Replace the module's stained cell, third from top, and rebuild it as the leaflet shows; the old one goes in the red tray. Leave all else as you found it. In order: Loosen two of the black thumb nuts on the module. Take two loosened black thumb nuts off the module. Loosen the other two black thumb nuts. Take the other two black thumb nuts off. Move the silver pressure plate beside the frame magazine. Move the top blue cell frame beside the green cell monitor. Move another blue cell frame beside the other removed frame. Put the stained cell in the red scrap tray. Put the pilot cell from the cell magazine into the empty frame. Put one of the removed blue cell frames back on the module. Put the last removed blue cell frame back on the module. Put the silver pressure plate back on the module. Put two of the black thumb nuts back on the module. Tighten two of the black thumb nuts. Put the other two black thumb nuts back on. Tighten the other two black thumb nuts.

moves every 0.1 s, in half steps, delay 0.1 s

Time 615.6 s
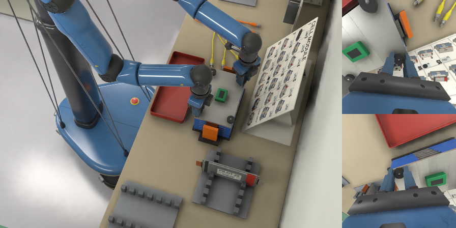C561 R522892470500600500528500596027e445845486 L565892503500600500568500574027e504817551

R504500500500392500500 L502500500500392500500
R504500500500392498500 L502500500500392500500
R504500500500392498500 L502500500500392498500
R504500502502392500500 L502500500500392498500
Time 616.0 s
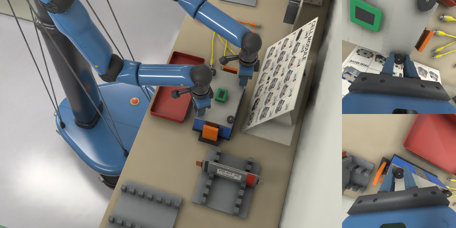C561 R522892470500600500448500585027e445845486 L565892503500600500491500600027e504817551

R504498502502392500500 L502500502500392500500
R502498502500392498500 L502500502500392500500
R502498502500392498500 L502498502500392498500
R502498502500392500500 L502498502500394498500
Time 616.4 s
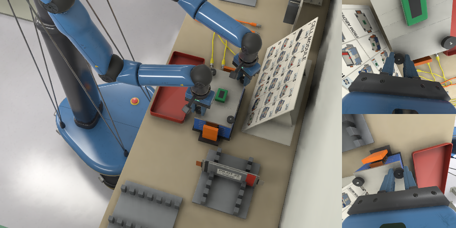C561 R522892470500600500402500519027e445845486 L565892503500600500421500561027e504817552

R502498502500392500500 L502498502500392500500
R502498502500392500500 L502498502500392498500
R500498502500392500500 L502498502500392498500
R500498502500392500500 L500498502500392500500
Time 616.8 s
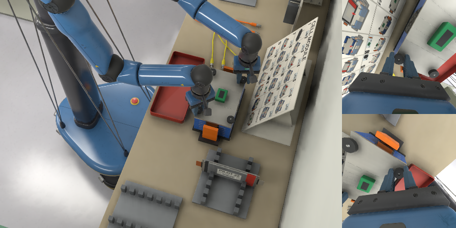C561 R522892470500600500420500440027e445845486 L565892503500600500402500483027e504817551

R500498502500400500514 L500498502500400498515
R500498502502438500510 L500498502500438498510
hold
R500498502500498500500
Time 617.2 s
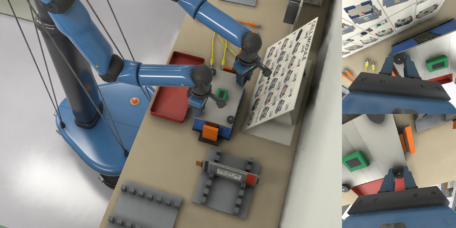C561 R522892470500600501457500410036e445845486 L566892503500600500421500439042e504817552

hold
hold
R500500498500500500500
L500500500
R498500500
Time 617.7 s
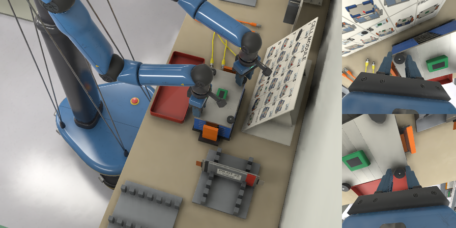C561 R523892470500600500457500410037e445845486 L566892503501600500421501439037e504817552

hold
hold
hold
hold
R500500500500546500500 L500500500500544500500
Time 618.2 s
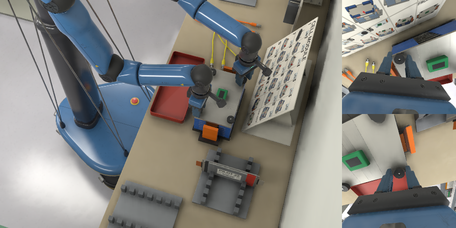C561 R522892470500600500457500410037e445845486 L566892503501600500421501439037e504817552

R500500500500592500500 L500500500500592500500
R500498500500606500500 L500500500500606502500
R500498500500608500500 L498498500500606502500
R500500500500608500500 L500498500500608500500
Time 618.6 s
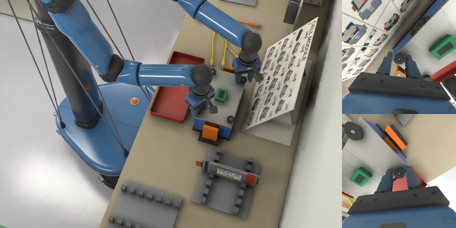C561 R522892470500600500411500455037e445845486 L566892503500600500400500500037e504817551

R500500500500606500500 L498500500500608500500
R500500500500606500500 L498500500500608500500
R500500500500608500500 L500500500500608500500
R498500500500608500500 L500498500500606500500
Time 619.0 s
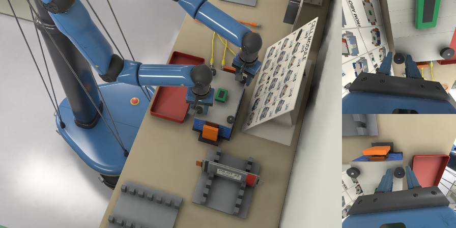C561 R523892470500600500406500535037e445845486 L565892503500600500432500574037e504817552

R498498500500608500500 L500498500500606500500
R500498500500608500500 L500500500500608500500
R500500500500608500500 L500500500500608500500
R500500502500608500500 L500498500500608500500
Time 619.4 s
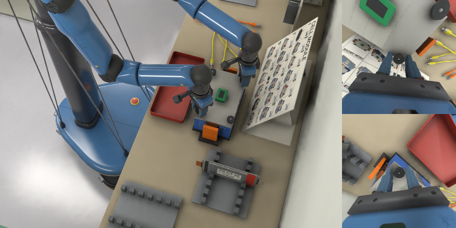C561 R522892470500600500463500593037e445845486 L566892503500600500508500600037e504817552

R500500502500608500500 L498498500500608500500
R500500500500606500500 L498500500500608500500
R500498500502606500500 L500500500500608500500
R498498500502608500500 L500500500500606500500
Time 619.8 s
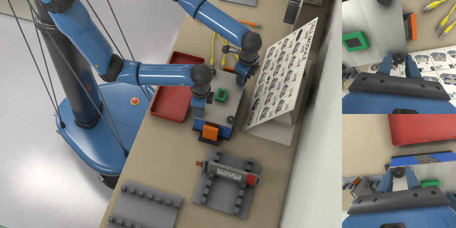C561 R522892470500600500543500590037e445845486 L565892503500600500579500561037e504817552

R498500500500608500500 L500500500502606500500
R500500500500608500500 L500500500502608500500
R500500500500608500500 L500498500500608500500
R500498500500608500500 L498498502500608500500
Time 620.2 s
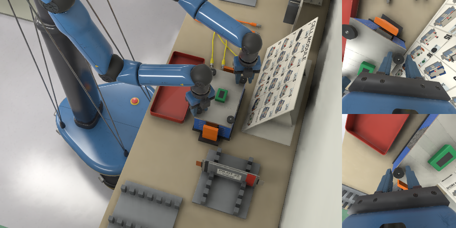C561 R522892470500600500596500529037e445845486 L566892503500600500599500483037e504817551

R500498500500608500500 L498500502500608500500
R500498500500608500500 L500500500500608500500
R498500500500606500500 L500500500500606500500
R500500500500608500500 L500498500500608500500
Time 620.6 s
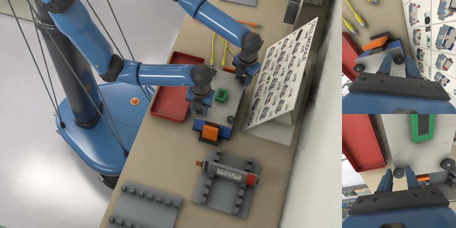C561 R522892470500600500586500449037e445845486 L566892503500600500554500416037e504817552

R500500500500608500500 L500498500500608500500
R500500500500608500500 L500500500500608500500
R498500500500600500500 L500500500500600500500
R500498500500560500500 L500498500500560500500
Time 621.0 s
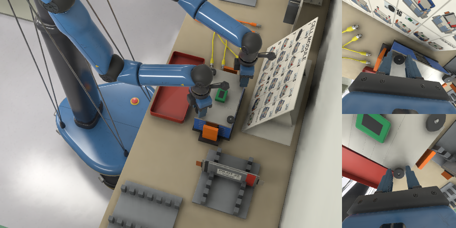C561 R522892470500600500521500402037e445845486 L566892503500600500475500403037e504817552

R500498500500520500500 L500498500500520500500
hold
R500500500500500500463 L500500500500500500463
hold
hold
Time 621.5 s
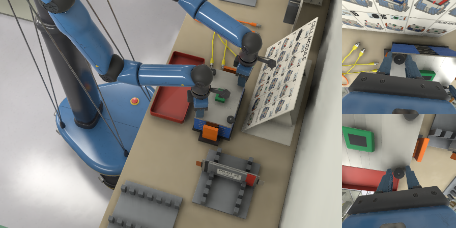C561 R522892470500600500503500400037e445845486 L566892503500600500458500409037e504817551

hold
hold
hold
R498498500500492500500 L500500502500492500500
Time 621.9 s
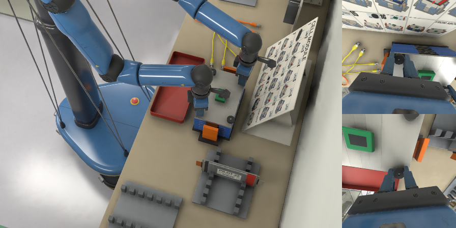C561 R522892470500600501503501400028e445845486 L566892503500600500458500409026e504817551

R498498500500454500500 L500498502500454500500
R498498500500414500500 L500498502500414500500
R498498500500396498500 L500498502500394500500
R500498500500392498500 L500498502500392500500
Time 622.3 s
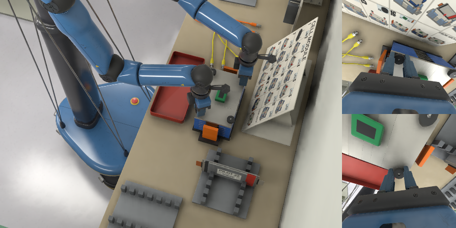C561 R522892470500600500546501411028e445845486 L566892503500600500502500400026e504817551

R500498498500390500500 L500498502500392500500
R500498498500390500500 L500498500500390500500
R500498498500392498500 L500498500500390500500
R500496498500392498500 L500498500500392500500
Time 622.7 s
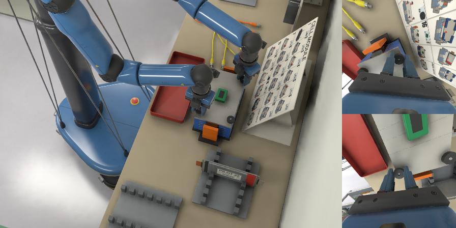C561 R522892470500600500597500474028e445845486 L566892503500600500575500434026e504817551

R502496498500392500500 L500496500500392500500
R502496498500390500500 L500496500500392500500
R502496498500390498500 L500496500500392500500
R502496498500392498500 L500496500500392498500
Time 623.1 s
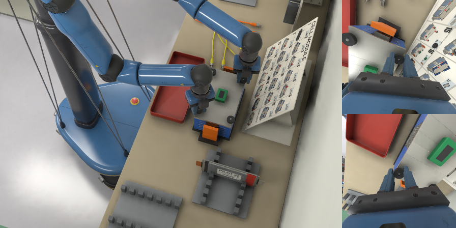C561 R522892470499600500584500554028e445845486 L565892503500600500599500511026e504817552

R502498498500392498500 L500498500500392500500
R502498500500392500500 L500500500500394500500
R504498500500392500500 L500500500500394500500
R502500500500392500500 L500500500500392500500
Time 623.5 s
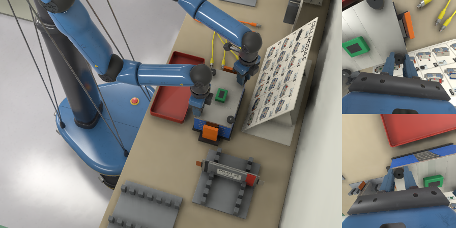C561 R522892470499600500518500598028e445845486 L565891503500600500559500580026e504817552

R502498500500392498500 L500500500500392500500
R504498502500392498500 L500498500500392500500
R502498500500392498500 L500498500500392500500
R502498500500392498500 L502498500500392500500
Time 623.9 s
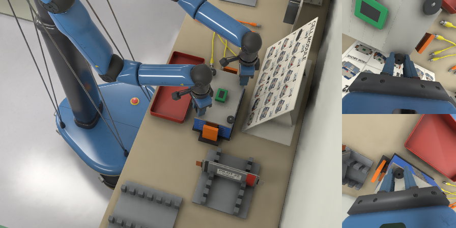C561 R522891470499600500439500580028e445845486 L565891503500600500481500598026e504817552

R502498502500392500500 L502500500500392500500
R502500502500392500500 L500500502500392500500
R502500502500392500500 L500500502500394500500
R502498502500392500500 L500500500500394500500
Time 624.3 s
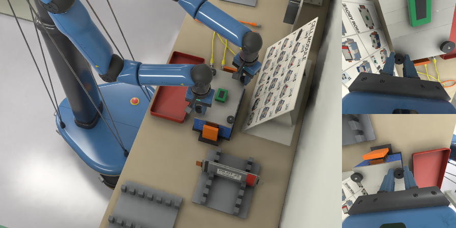C561 R522891470500600500400500509028e445845486 L565891503500600500415500552026e504817551

R500498502500392500500 L500498502500392498500
R500498502500392498500 L500498502500392498500
R500498502500392500500 L500498500500392500500
R500498500500400500500 L500498502500400500500
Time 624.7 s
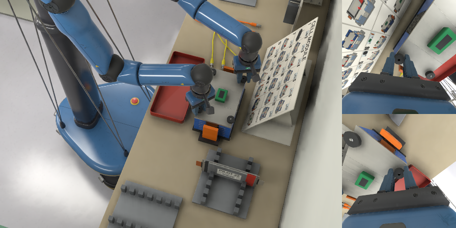C561 R522891470500600500426500432028e445845486 L565891503500600500404500473026e504817552

R500500500502438500500 L500498502500438500500
L500500502500478500500
R498500502500498500500
R500498502
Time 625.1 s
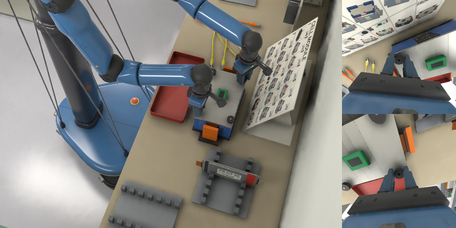C561 R522891470500600501456500410028e445845486 L566891503500600500421500438026e504817552

R500498500
hold
R498498500500508500500 L500498500500508500500
R500496502500522500500 L500496500500520500500
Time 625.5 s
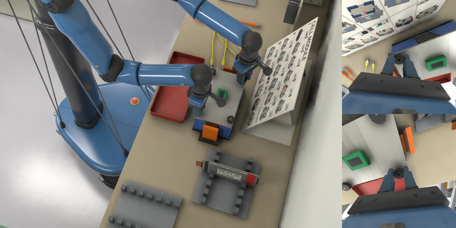C561 R522891470500600500454500411028e445845486 L566891503500600500420500440026e504817552

R500492502500546500500 L500492500500540500500
R500488500500574500500 L500486502500566500500
R500486500500592500500 L498486502500582500500
R502486500500600500500 L496486502500590500500
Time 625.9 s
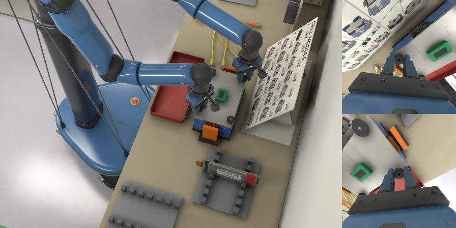C561 R522889470500600500416500446028e446845486 L566889503500600500402500482026e504818552

R504490502500604500500 L492490501500596500500
R510494499500606500500 L486496502500602500500
R514498497500604500500 L482500502500606500500
R514498497500604500500 L482500502500606500500
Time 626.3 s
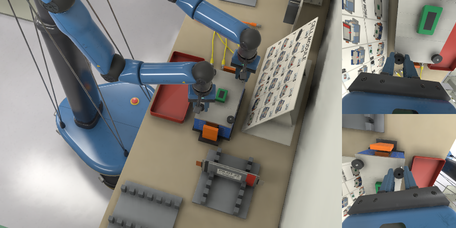C561 R525888469500600500403500522028e448844486 L563887503500600500417500556026e501821553

R514500498500604500500 L480500504500606500500
R516500498500604500500 L480500504500606500500
R516500498500606500500 L480502504502604500500
R514502498500606500500 L482502502502602500500
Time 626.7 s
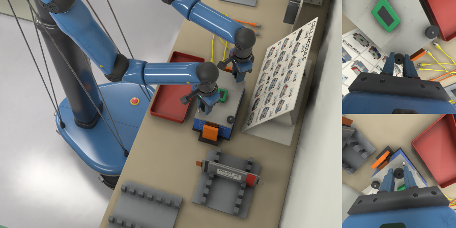C561 R528888469500600500449500586028e451843485 L559888504500600500484500599026e497825555

R516502496500602500500 L484506502500584502500
R516500496502598500500 L490510501500556502500
R512504499502580498500 L494516501500532500500
R508510499500554500500 L496520502
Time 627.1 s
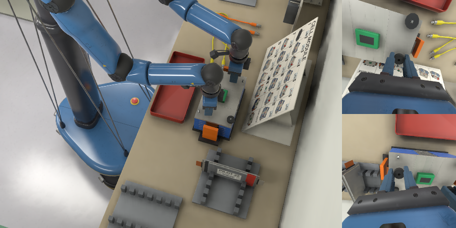C561 R531889468500600500518500598028e454842485 L556890504500600500530500595026e496827556

R504514500500530500500 L498516502
R500518500 L500510500500500500500
R498516500500502500500 L500506500500500500515
R500510500 L500502500500500500511
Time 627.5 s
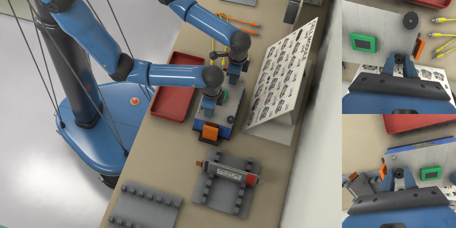C561 R532892468500600500531500595028e454842485 L556893504500600500531500595026e496827556

R500506500500500500515
R500502500500500500509
hold
hold
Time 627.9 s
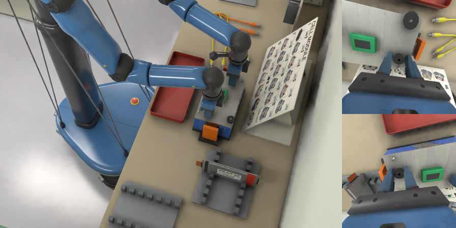C561 R532893468500600500531500595043e454842485 L556893504500600500531500595037e496827556

hold
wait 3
R498496500 L498496500
R498492500 L498490500
R500484500 L500484500
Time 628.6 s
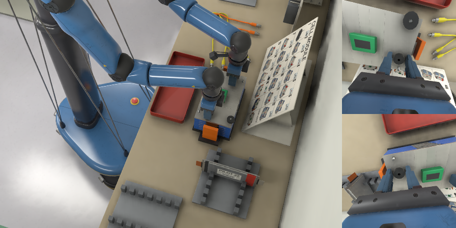C561 R532893468500600500531500595037e454842485 L556892504500600500531500595037e495827556

R500478500500502500500 L500478500500502500500
R502478500500510500500 L496478500500514500500
R506482499500524500500 L492482503500530500500
R512488497500550500500 L488488505500558500500
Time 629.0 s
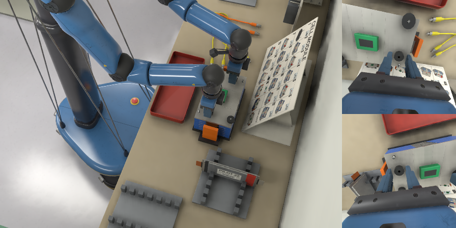C561 R532888468500600500537500593037e455841484 L556888504500600500539500592037e495828556

R517494492500574500500 L485494506500582500500
R521496490500588500500 L481500508500594500500
R525498489500596500500 L479500508500600500500
R525500491500600500500 L477500509500602500500
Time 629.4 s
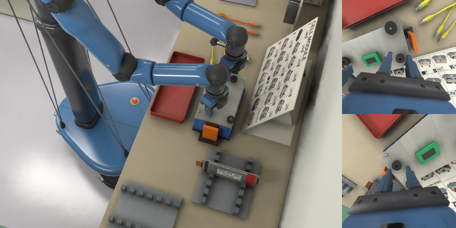C561 R536887466500600500582500557037e460839483 L552887506500600500586500551037e491831559

R525498491500602500500 L479500510500604500500
R523498491500600500500 L479500510500602500500
R523498489500600500500 L479498508500602500500
R523500489500600500500 L479500508502602500500
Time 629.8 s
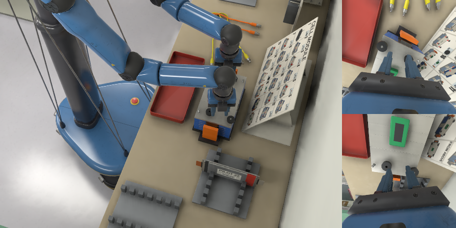C561 R542887464500600500599501483037e465835481 L547887508500600500597500475037e487835562

R523500489500600500500 L479500508502602500500
R525498489498600498500 L479500510500604502500
R523498491498600498500 L479500510500604502500
R523498491500596500500 L479500508500602500500
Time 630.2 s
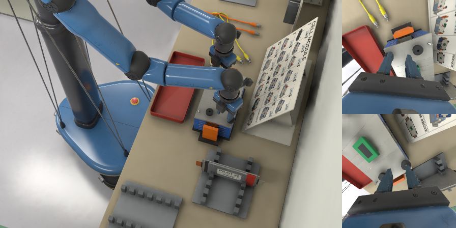C561 R547887462500600500559500419037e470832480 L543887510500600500550500413037e484837564

R521500492500588500500 L477500509500602500500
R515498494500564500500 L479498508500598500500
R508498495500538498500 L481500508500590500500
R504498498500518498500 L487500505500566500500
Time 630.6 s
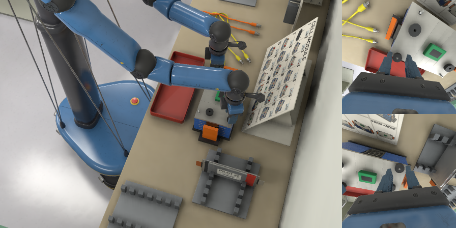C561 R551887460500600500506500400037e474829479 L538887512500600500476500403037e480840566

R500500500500506500500 L490500503500542500500
L496498502500520500500
hold
hold
